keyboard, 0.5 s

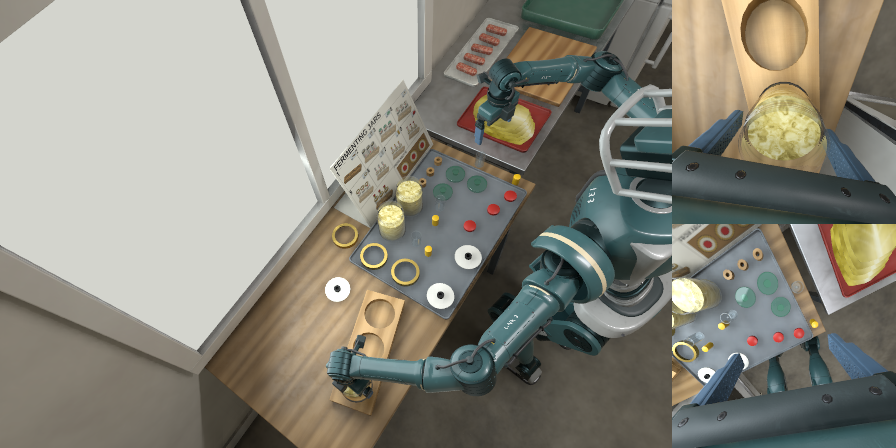R 288 1088 881, 0 100 0, 79 0 61, 110. L -166 1289 219, 0 100 0, 76 0 -65, 103. Base. Camera 1400, -14 87 48, 99 16 0

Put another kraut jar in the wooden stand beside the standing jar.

L> d10 r62 w39 z4
